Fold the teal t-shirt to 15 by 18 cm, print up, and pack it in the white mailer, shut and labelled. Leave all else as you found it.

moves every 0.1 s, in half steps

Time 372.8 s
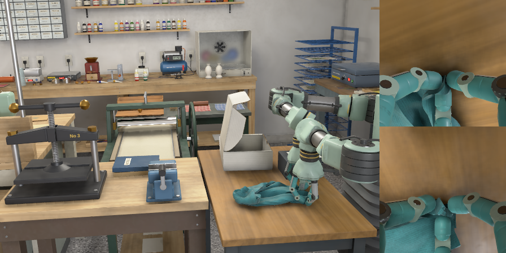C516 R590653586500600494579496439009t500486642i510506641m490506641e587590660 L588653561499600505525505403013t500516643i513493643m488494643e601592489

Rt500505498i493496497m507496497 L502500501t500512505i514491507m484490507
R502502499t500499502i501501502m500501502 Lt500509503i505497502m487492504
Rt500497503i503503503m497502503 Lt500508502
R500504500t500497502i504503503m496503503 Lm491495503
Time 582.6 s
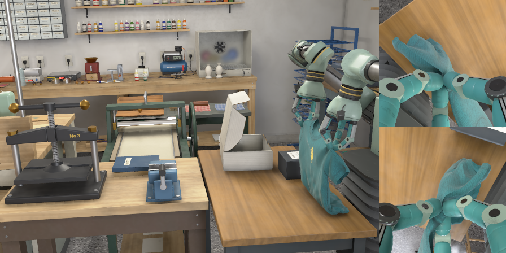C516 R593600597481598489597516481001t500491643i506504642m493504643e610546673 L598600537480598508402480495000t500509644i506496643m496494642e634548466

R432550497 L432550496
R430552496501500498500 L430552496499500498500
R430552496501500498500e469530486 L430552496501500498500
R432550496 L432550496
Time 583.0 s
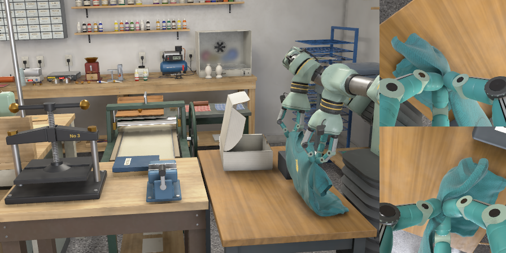C516 R581609596484598489597514481001t500491643i506504642m493504643e605552671 L586609536482598509402483495000t500509644i506496643m496494642e628553468

R432550497499500498500 L434550495499500498500
R434550497501500498500 L434550497
R434550497 L434550497498500499500
R434550497501500498500 L434550497499500498500
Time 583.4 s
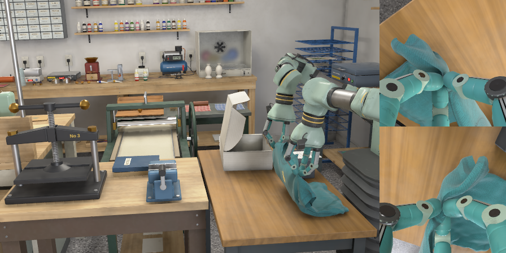C516 R569618595485598490597513481001t500491643i507504642m493504643e600558668 L574618535484598508401484495000t500509644i506496643m496494642e621559470

R434550497 L434550497499500496500
R434550497501500498500 L434550497
R436550496 L436550496497500497500
R438550496503500497500 L436550496
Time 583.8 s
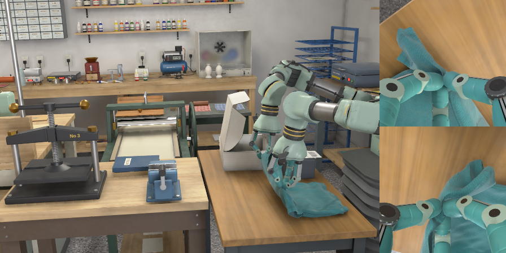C516 R557627594487599490598511482001t500491643i507504642m493504643e595564664 L562627534486599507401487495000t500509644i506496643m496494642e615564474

R436550496 L436550496498500499500
R436552496504500499500 L436550496499500498500
R434552497 L436552496499500496500
R436550496501500498500 L437552498
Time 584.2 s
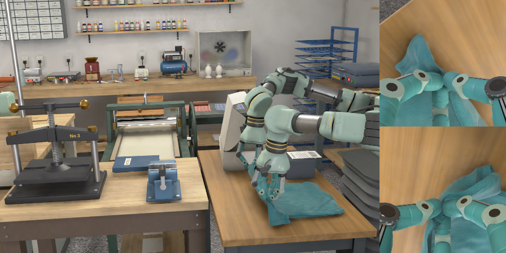C516 R546637593489599492598510482001t500491643i507504642m493504643e590570658 L550637533489599506401489495000t500509644i506496643m496494642e608570479

R441548497501502498500 L441548497498500499500
R449544497501500498500 L447542497498498499500
R455538497502500499500 L455536497498500499500
R461532497502500499500 L462534499498500499500
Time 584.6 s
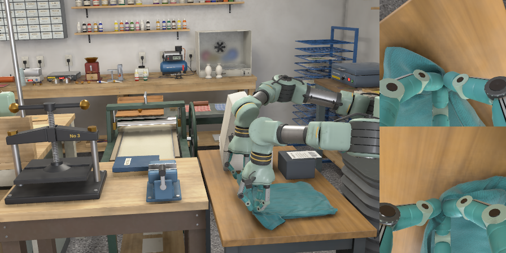C516 R536645592491599493598508482001t500491643i507504642m493504643e587576651 L541644532490599505401490495000t500509644i506496643m496494642e603576485

R466530500 L466528500498500499500
R470526499501500498500 L470526499
R477520501 L477518499
R485512498 L485514500500500500500
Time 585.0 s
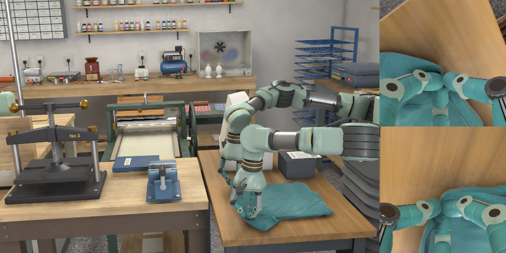C516 R531649592492600494598506482001t500491643i507504642m493504643e585581646 L536649532491600504400491495000t500509644i506496643m496494642e600580490

R494504500 L494506500
hold
R502498501
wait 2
Rt500515491i480488485m520489484 Lt500483490i480512484m518514485
Rt500506497i491494495m510495494 Lt500493496i491506494m507508494
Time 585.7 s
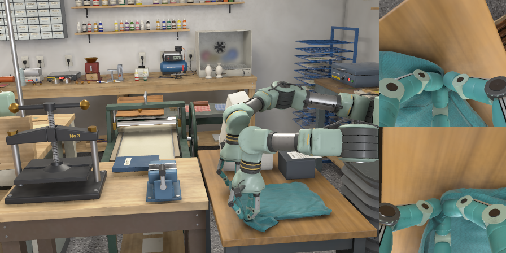C516 R530650591492600494598507482001t500491643i507504642m493504643e585581645 L535650532491600504400491495000t500509644i506496643m496494643e599581491

Rt500495502i504502502m496502501 Lt500505501i505498501m494500502
Rt500491503i509505504m491505503 Lt500509503i510495504m489497504
Rt500490503i510506504m491506504 Lt500509503i511494504m487496504
Rt500494502i507504503m494504503 Li507496503m492496503
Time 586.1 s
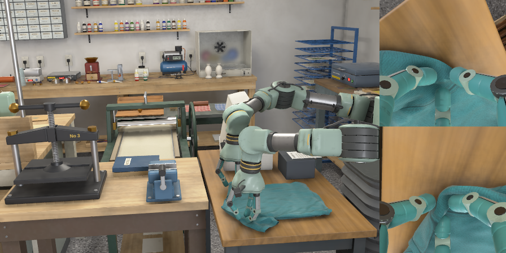C516 R530650591492600494598507482020t500481646i515509646m485509646e585581645 L535650532491600504400491495020t500518647i515491646m485492646e599581491

Rt500496501i505503501m495503501 Lt500504500i505497501m495497501
R500498500 L500498500
R498496501t500495500i505503500m496502500 L498496501t500505500i504498500m496497500
R496496499m497502500 L496494501i503498500
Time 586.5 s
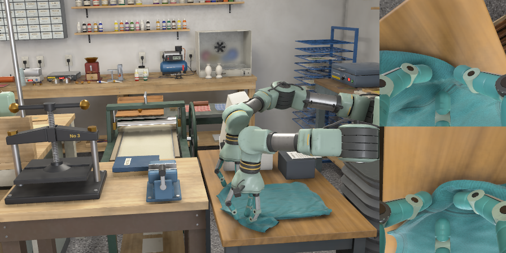C516 R530650591492600494598507482030t500477647i520511647m480511647e584582645 L534650532491600504400491495030t500523647i519489647m481489647e599581491

R494490500t500495500i505503500m496503500 L494490502t500505500i505497500m495497500
R494486500 L494486500
R496476501t500497500m497502500 L494478500t500503500
R496464501 L496466499m498499500
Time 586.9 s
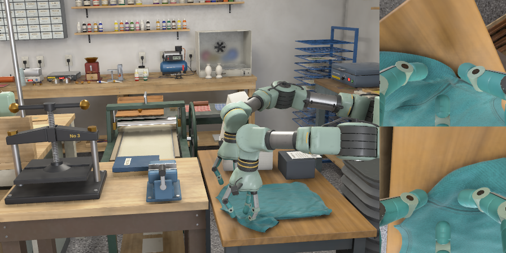C516 R528648591492600494598507482038t500472647i523514647m477514647e584581643 L533648532491600504400491495039t500528647i523486647m477486647e599580493

R498450501 L496450501
R498438501i501500500 L498438501
R498432501 L500432500
R500434500 L500432500
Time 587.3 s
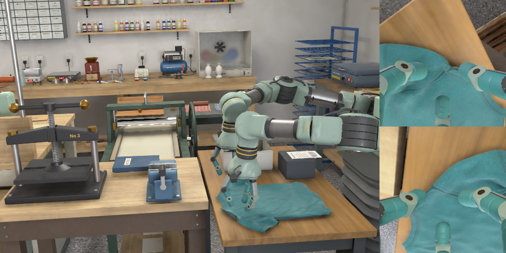C516 R527638591492600494598507482040t500472647i524514647m476514647e585576642 L532638532491600504400491495040t500528647i524486647m476486647e599575494

R504440501500502500500 L502438501
R513448502 L505444503500498500500
R529454506499504498500 L509450508502496499500
R545458509498508499500 L514450511502492499500
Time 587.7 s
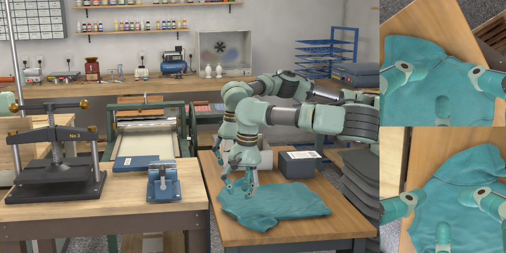C516 R530629592492600494598506480040t500472647i524514647m476514647e587570642 L532629532491599505401492494040t500528647i524486647m476486647e600570496

R563460514497510497500 L519452513504488499500
R576460517495512497500 L524452518504486499500
R589462519495514497500 L527454519506484498500
R598462520494516495500 L527454521506482500500
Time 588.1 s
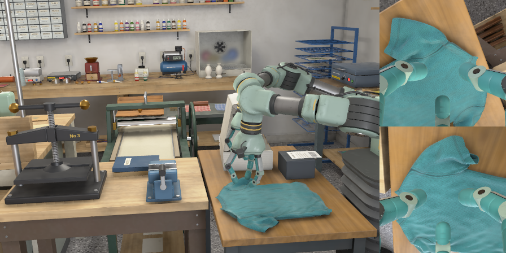C516 R542623594493599492596505473040t500472647i524514647m476514647e591565652 L536621535491599507401492485040t500528647i524486647m476486647e602565496

R605464523494518495500 L530456522508480500500
R609466523494520493500 L530458524508480500500
R611468523494520493500 L530460524508480500500
R611472523494518493500 L530462524506480498500
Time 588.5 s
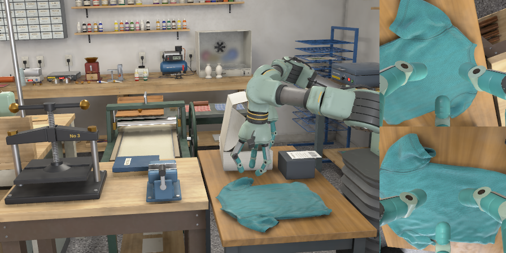C516 R561617599495599489592501462040t500472647i524514647m476514647e597561666 L540614540490599510404493473040t500528647i524486647m476486647e604562494

R604472521494516495500 L530464522506480498500
R598476520494516495500 L530468522506482498500
R589478517494514495500 L527474519506484500500
R577482514496512495500 L524478516506486500500
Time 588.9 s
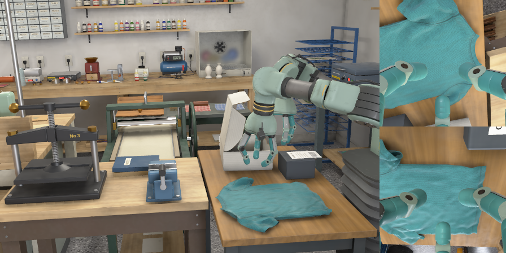C516 R577613602495599486588497453040t500472647i524514647m476514647e603559676 L545609543489599512407495463040t500528647i524486647m476486647e606559493

R562486511497510497500 L518482511506488500500
R544490508 L513486509504492499500
R528494504498504499500
R515496502499502498500 L505496503500498500500
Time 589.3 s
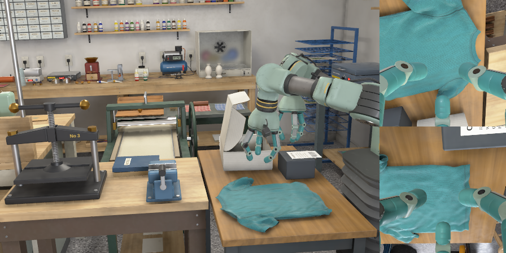C516 R584612604496599485586496450040t500472647i524514647m476514647e605559680 L546607545489598514409496458040t500528647i524486647m476486647e607558492

hold
hold
hold
R504498499t500505500i496498500m504497500 L504498505500502500500t500496500i497502500m504502500
R505500496t500504498i495497498m505497498 L503500511500504500500t500494498i492505497m508505497
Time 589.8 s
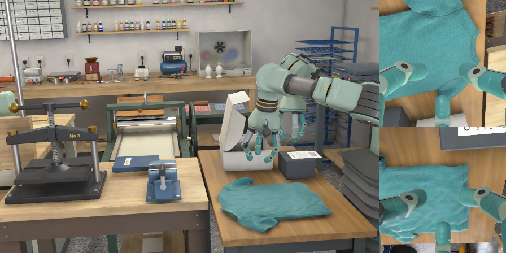C516 R585612604496599485586496449038t500473647i524513647m477514647e606559680 L547607545489598514409496458038t500527647i523486647m476486647e607558492

R509506495502500501500t500512495i484491493m515491493e498496492 L501504525498508501500t500497500i498502500m503502500
R510510493t500503499i496498498m504497498 L500510535499512502500t500493497i490506496m509506496
R514514492504500501500t500509497i489494495m511493495 L500514550497516503500t500501501i501499501m499499501
R517516488504500501500t500497502i502502502m497502502 L499518559497520503500t500502501i503498501m497498501
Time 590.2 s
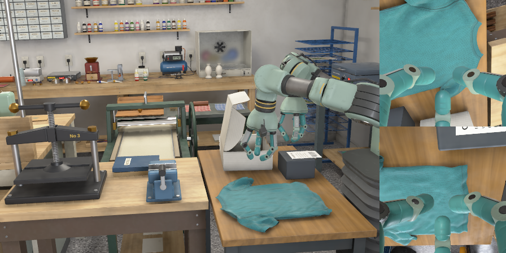C516 R586614603496599486586497449016t500482644i513508643m487507643e605558679 L546609551489598514407495464022t500521645i516491645m484491645e605558496

R519520488506500500500t500505499i493496498m507496498 L499520571495524504500
R521524485506500500500t500494503i508505504m491505504 L498524576495526504500m498499501
R523528485506500500500m492505504 L500526584495528506500
R523528485505500503500 L499530586495530506500
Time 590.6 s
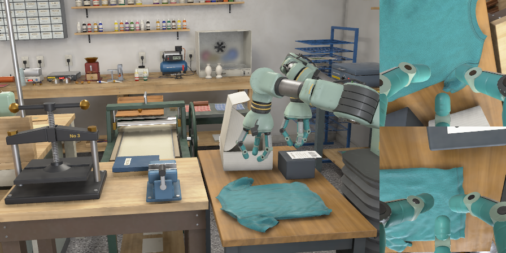C516 R589618601496599490586499449023t500479646i516509645m483509645e603559676 L545613564489599512403492479032t500524646i521488646m479488647e601560506

R523530485505500503500 L498530589495532506500
R523532485507500502500i502501501 L498534590495532506500
R521534487 L498536590495532506500
R519534486506500500500 L498536589495532506500
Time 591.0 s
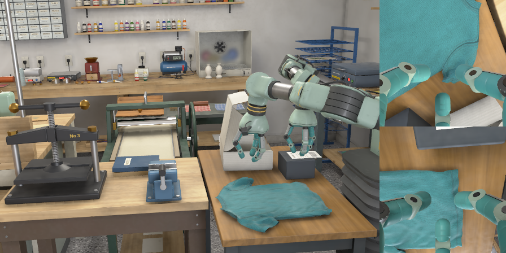C516 R592624599495600494586502449030t500477647i520512646m480512647e600560672 L544619579489599511401489498032t500524646i521488646m479488647e598563520

R517532488 L498538582495532506500
R517532488504500501500 L498538576495530506500
R514532492 L497538568495528506500
R510532493 L498538561495526504500
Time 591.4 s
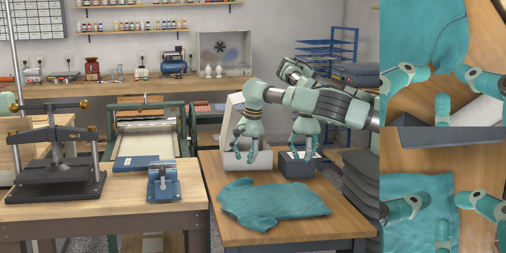C516 R595630597494600496586503449030t500477647i520512647m480512647e598562669 L543626593488599510402487517032t500524646i521488646m479488647e596568533

R507536496 L497538551495522504500
R506538498 L498540540497520503500
R504542501 L496542528496516501500
R504546499 L498546520498514499500
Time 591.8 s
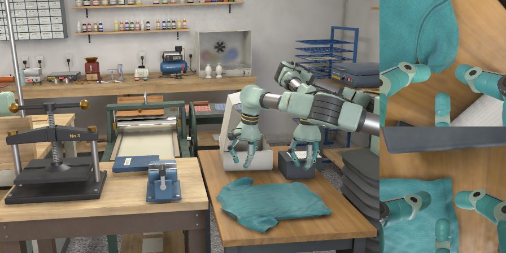C516 R596637597494600496586503449030t500477647i520512647m480512647e595566668 L542633601488599509405486529032t500524646i521488646m479488647e596574543

R504550499 L497552518497512497500
R504550501 L498558515497512497500
R504546501e489526499 L498558513495510497500
R504540501 L497556511495508497500
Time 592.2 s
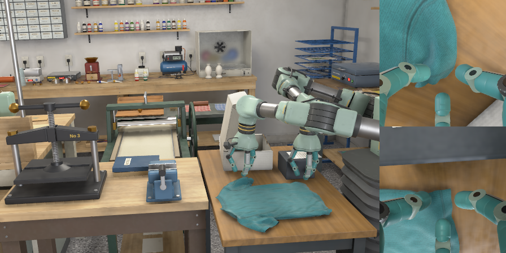C516 R596646597494600496586503449030t500477647i520512647m480512647e593572667 L541643604491599507407489536032t500524646i521488646m479488647e595581549

R502530499 L500542508497506497500
R502520499 L501530504498504499500
L502516499
hold
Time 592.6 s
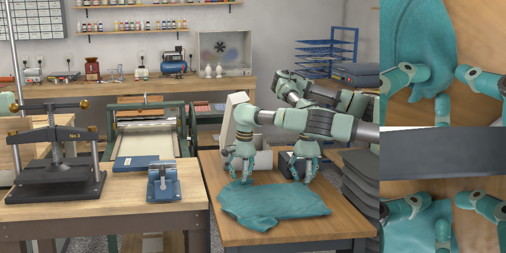C516 R596650598494600496586503449030t500477647i520512647m480512647e592574667 L540650606493600505408491539032t500524646i521488646m479488647e596586554

hold
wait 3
L505496496
L507496496
hold
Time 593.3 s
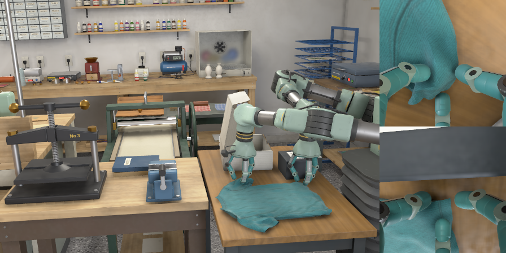C516 R596650598494600496586503449030t500477647i520512647m480512647e592574667 L540650606492600505408491539032t500524646i521488646m479488647e596586553

hold
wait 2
R504500499 L503500497
R503504497 L503502497
R503506497 L503506497
